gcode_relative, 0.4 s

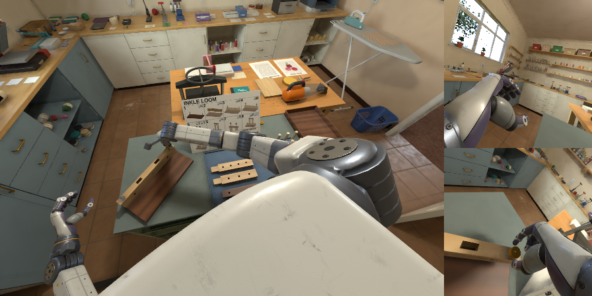R 651 -95 955, 1 1 -100, 100 8 1, 17, tips 7 25 125, 24 69 126, 6 45 74, -10 41 66, -22 40 59. L 581 290 1006, 68 -67 -31, -70 -46 -55, 46, tips 15 -16 124, 20 -77 125, 4 -77 125, -13 -78 121, -28 -80 109. Base. Camera 107 -43 1611, 45 -34 -83, -61 -79 0

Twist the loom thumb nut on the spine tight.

T1 G91 G1 X0.0 Y0.4 Z-1.3 A0.0 B0.0 C0.0 S0.0
T1 M100 (thumb) 5.9 13.3 -0.7
T1 M100 (index) -4.4 -13.6 -2.7
T2 G91 G1 X0.0 Y0.0 Z0.0 A0.0 B0.0 C0.0 S46.3
